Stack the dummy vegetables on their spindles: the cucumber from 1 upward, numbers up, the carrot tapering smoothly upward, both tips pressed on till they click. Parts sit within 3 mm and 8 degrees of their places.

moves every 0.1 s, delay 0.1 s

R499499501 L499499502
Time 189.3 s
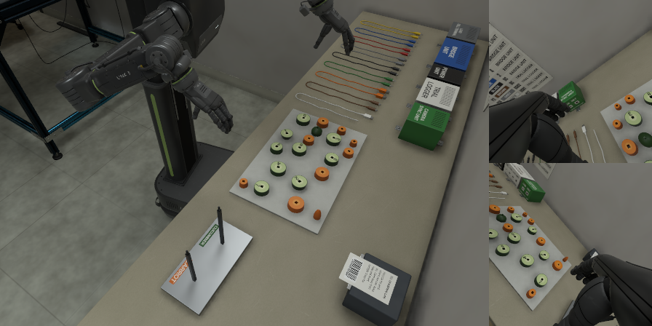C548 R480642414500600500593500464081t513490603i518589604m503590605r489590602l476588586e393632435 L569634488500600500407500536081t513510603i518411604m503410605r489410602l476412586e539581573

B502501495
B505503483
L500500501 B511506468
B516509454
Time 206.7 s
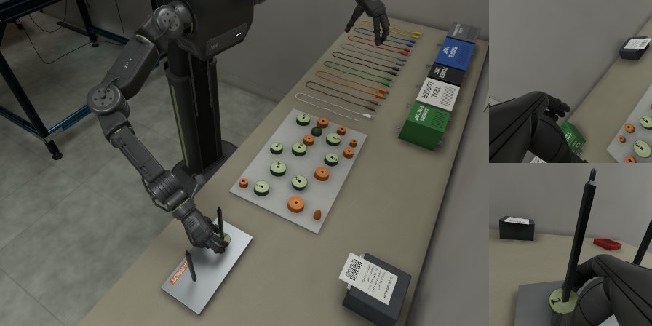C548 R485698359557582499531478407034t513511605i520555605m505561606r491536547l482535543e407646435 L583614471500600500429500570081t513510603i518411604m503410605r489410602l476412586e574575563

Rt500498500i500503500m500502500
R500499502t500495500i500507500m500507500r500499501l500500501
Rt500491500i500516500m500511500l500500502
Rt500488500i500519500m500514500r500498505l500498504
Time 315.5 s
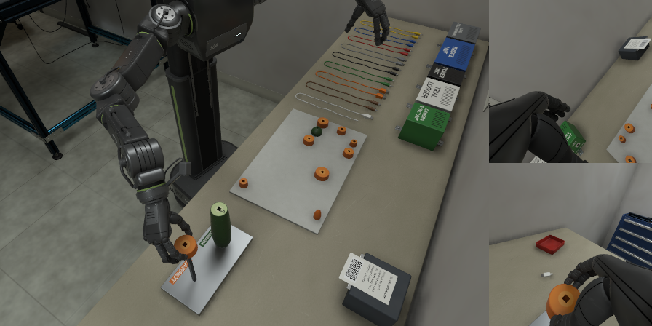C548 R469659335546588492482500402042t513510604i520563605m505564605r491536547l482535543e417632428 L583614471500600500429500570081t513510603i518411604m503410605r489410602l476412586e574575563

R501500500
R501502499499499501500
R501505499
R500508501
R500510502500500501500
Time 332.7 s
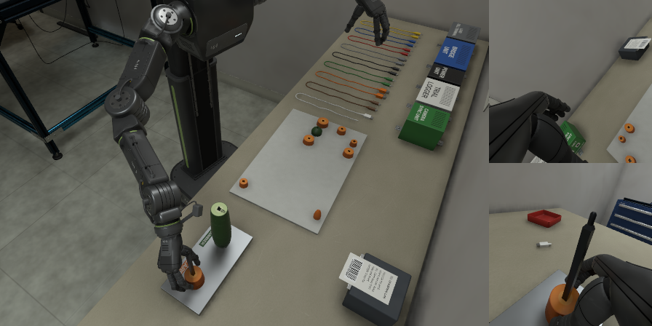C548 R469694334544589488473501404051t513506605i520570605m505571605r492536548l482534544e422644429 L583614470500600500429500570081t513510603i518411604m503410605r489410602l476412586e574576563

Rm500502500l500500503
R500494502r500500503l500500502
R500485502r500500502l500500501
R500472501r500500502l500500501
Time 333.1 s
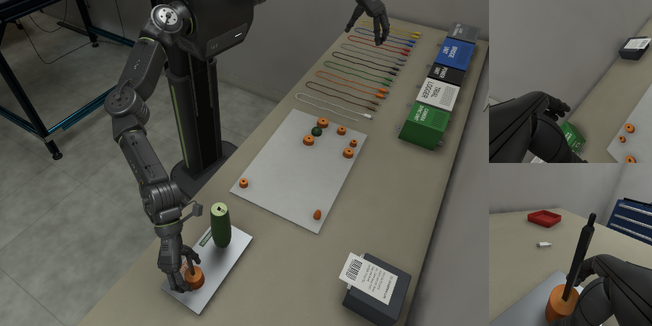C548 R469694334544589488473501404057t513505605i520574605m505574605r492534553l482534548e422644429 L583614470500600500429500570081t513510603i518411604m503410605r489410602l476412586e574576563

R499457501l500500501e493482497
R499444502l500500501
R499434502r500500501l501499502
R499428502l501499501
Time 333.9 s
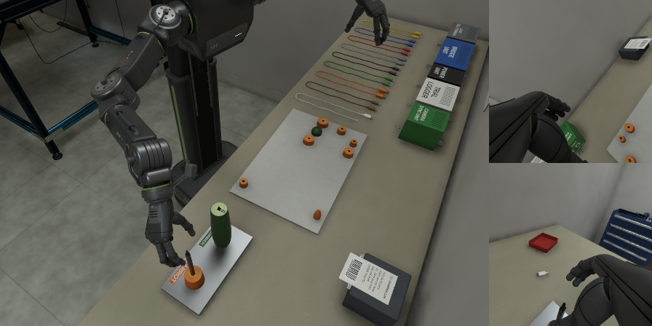C548 R470658335544589488474501404057t513504605i520574605m505574605r492534556l482533550e418632428 L583614470500600500429500570081t513510603i518411604m503410605r489410602l476412586e574575563

R533478550500489500500
R539490558500486500500e482496506
R541497562501484500500
R543500563501482499500
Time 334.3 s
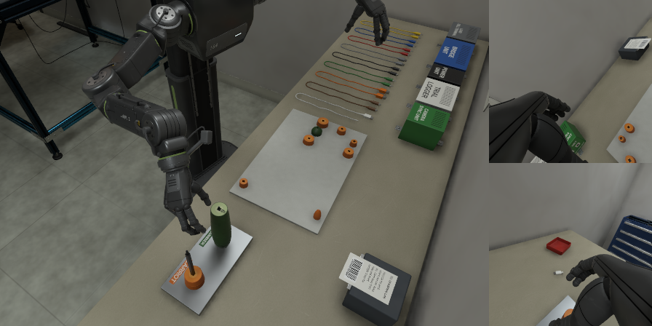C548 R480651350545589493485500401057t513504605i520574605m505574605r492534556l482533550e412630429 L583614471500600500429500570081t513510603i518411604m503410605r489410602l476412586e574575563

R543501564501481499500
R543502564501480499500
R543502563501480500500
R544504563501479500500
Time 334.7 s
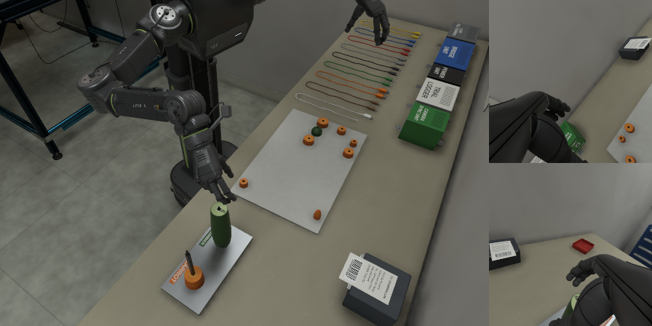C548 R494651370546589502504500400057t513504605i520574605m505574605r492534556l482533550e409630431 L583614471500600500429500570081t513510603i518411604m503410605r489410602l476412586e574575563

R544506563501478500500
R544508563501477499500
R543509563501477499500e517508495
R543511563501476499500e519510495
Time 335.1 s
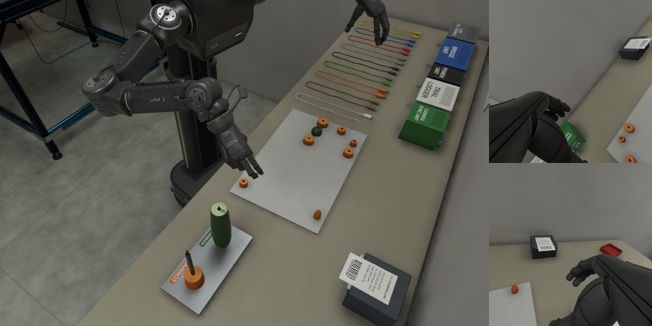C548 R508652389544589512527500404057t513504605i520574605m505574605r492534556l482533550e411632430 L583614471500600500429500570081t513510603i518411604m503410605r489410602l476412586e574575563

R543513563501476500500e523510494
R543515562501476500500
R543517562501476500500
R542518561501476499500
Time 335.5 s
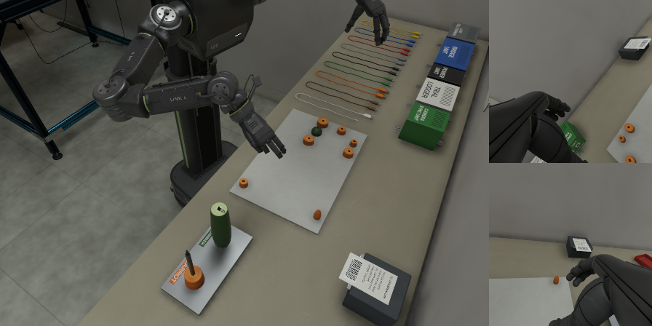C548 R522657408539589524551500414057t513504605i520574605m505574605r492534556l482533550e418635428 L583614471500600500429500570081t513510603i518411604m503410605r489410602l476412586e574575563

R542519561500476499500
R542519561500477499500
R542520561500477499500
R542520560500478499500
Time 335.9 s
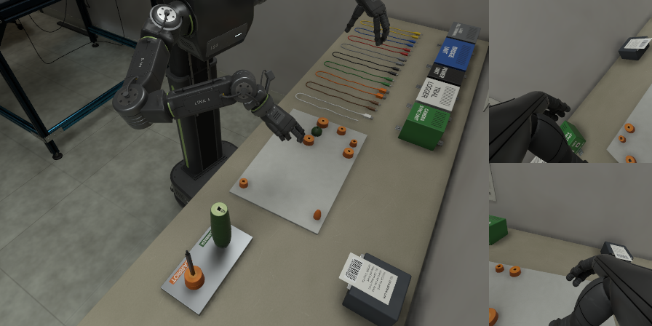C548 R535663428532589533571500430057t513504605i520574605m505574605r492534556l482533550e429640427 L583614471500600500429500570081t513510603i518411604m503410605r489410602l476412586e574576563

R541520560500478500500e546517505
R541520560500479500500e548514507
R541520560500480500500e550514510
R541520560500481499500e551514513
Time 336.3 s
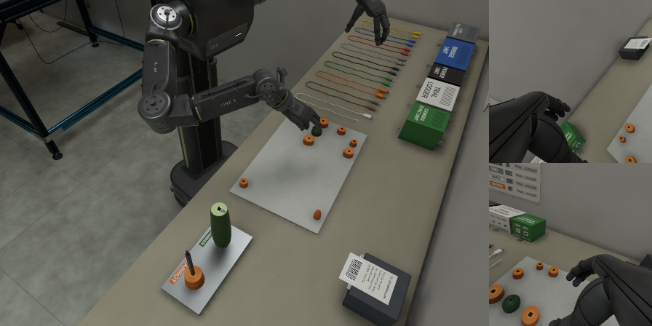C548 R549670447523589540586501449057t513504605i520574605m505574605r492534556l482533550e443646428 L583614471500600500429500570081t513510603i518411604m503410605r489410602l476412586e574575563

R541519560500482499500
R541520560500482499500
R541522559500483499500
R536528553500485499500
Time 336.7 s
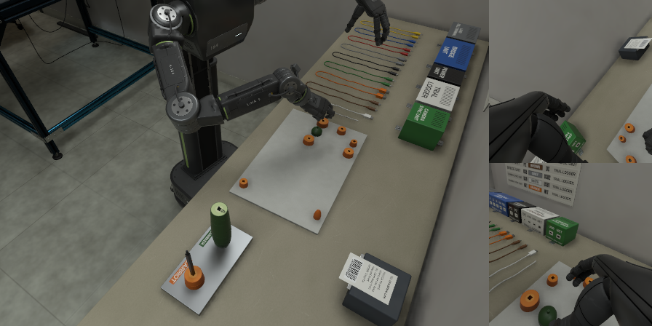C548 R562676465515588544595500468057t513504605i520574605m505574605r492534556l482533550e459651433 L583614471500600500429500570081t513510603i518411604m503410605r489410602l476412586e574575563

R529537543500487499500
R520541530500491499500
R511538517500494500500
R504529507
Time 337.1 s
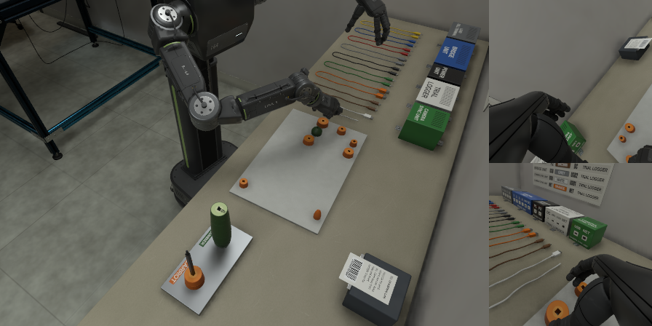C548 R571688479508588546598500482057t513504605i520574605m505574605r492534556l482533550e472656440 L583614471500600500429500570081t513510603i518411604m503410605r489410602l476412586e574575563

hold
hold
hold
R499501501
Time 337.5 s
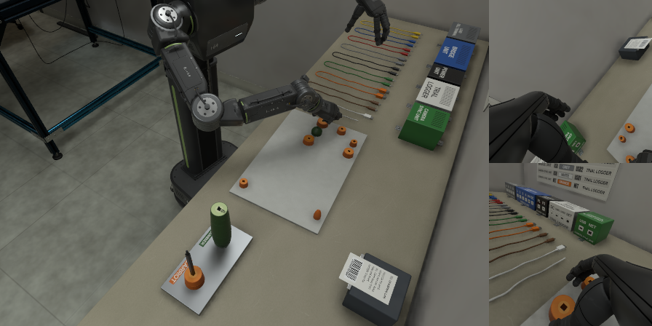C548 R572693480507588546599501483057t513504605i520574605m505574605r492534556l482533550e473659443 L583614471500600500429500570081t513510603i518411604m503410605r489410602l476412586e574575563

hold
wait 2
R499499500
R498499499
hold
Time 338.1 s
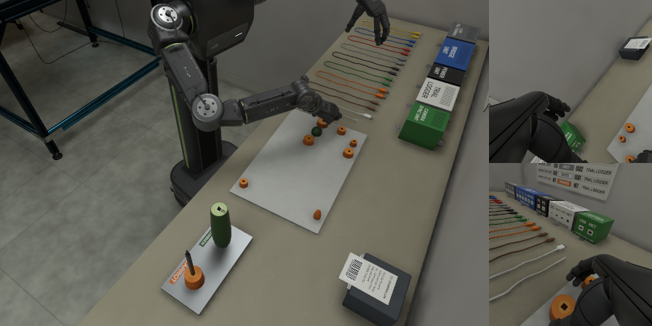C548 R572694480507588546599500483057t513504605i520574605m505574605r492534556l482533550e473659443 L583614471500600500429500570081t513510603i518411604m503410605r489410602l476412586e574575563

hold
hold
hold
R499508500t500505500i500495500m500495500
R499516500
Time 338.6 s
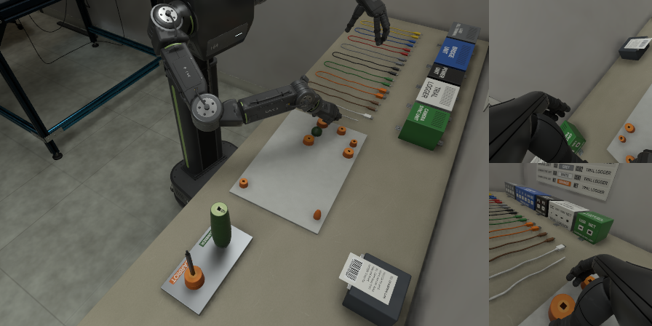C548 R572694479507588546599500483057t513505605i520574605m505574605r492534556l482533550e473659443 L583614471500600500429500570081t513510603i518411604m503410605r489410602l476412586e574575563

R498519500i500495500m500495500e499505503
R498516500t500504500i500495500m500495500
R499510500t500504500i500495500m500495500
R499505501t500504500i500495500m500495500
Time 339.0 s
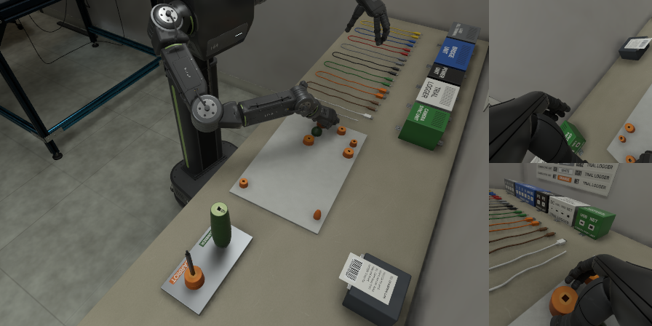C548 R572699479507588546599501483044t513510605i520567605m505567605r492534556l482533550e472660444 L583614471500600500429500570081t513510603i518411604m503410605r489410602l476412586e574575563

Rt500504500i500495500m500495500
R499500501t500504500i500495500m500495500
Rt500499500i500495500m500499500
Rt500503499i500499499m500499499
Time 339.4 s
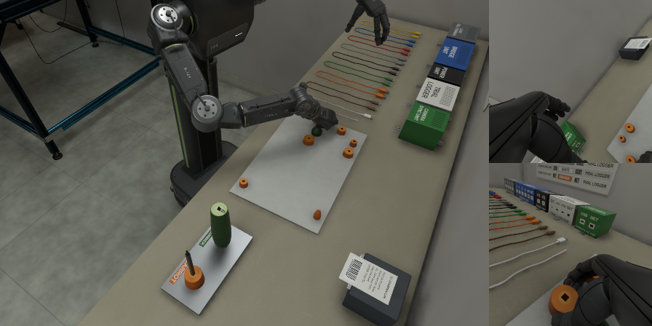C548 R572700479507588546599500483037t513513605i520562605m505562606r492534556l482533550e472661444 L583614471500600500429500570081t513510603i518411604m503410605r489410602l476412586e574575563

Rt500510499i499498500m500497499r500500498l500500499
Rt501514498i499496499m500494498l500500498
Rt501510499i499496500m500495499r500500497
Rt501510499i499494499m500494499l501500498
Rr500500498l501500498
R499498500r500500498
